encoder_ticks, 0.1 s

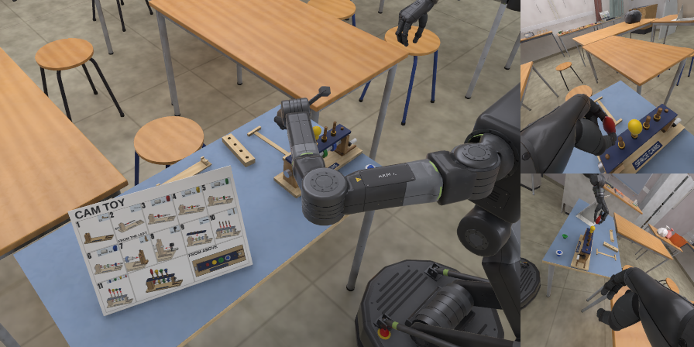R joints 115 53 -110 70 -44 74 125, 530 -307 1054, -8 3 -100, 38 93 0, 24, tips 15 27 124, 24 66 126, 6 66 126, -10 40 66, -22 40 60. L joints 85 60 -86 98 91 -45 31, 536 213 955, -9 -41 -91, -97 23 -1, 6, tips 16 -32 124, 16 -61 125, 7 -44 65, -10 -42 58, -21 -41 53. Torso joints 279. Base. Camera -193 1036 1878, 52 -47 -72, -67 -74 0
3357,2655,794,2849,1546,2891,3468,24,15,27,124,24,66,126,6,66,126,-10,40,66,-22,40,60,3021,2735,1075,3164,3078,1537,2396,6,16,-32,124,16,-61,125,7,-44,65,-10,-42,58,-21,-41,53,279,0,0,2048

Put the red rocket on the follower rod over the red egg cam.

3357,2654,794,2847,1546,2892,3467,24,15,27,124,23,66,126,6,66,126,-10,40,66,-22,40,60,3010,2743,1078,3190,3091,1537,2377,0,16,-40,122,17,-53,123,7,-45,63,-11,-42,57,-21,-41,52,279,0,0,2048
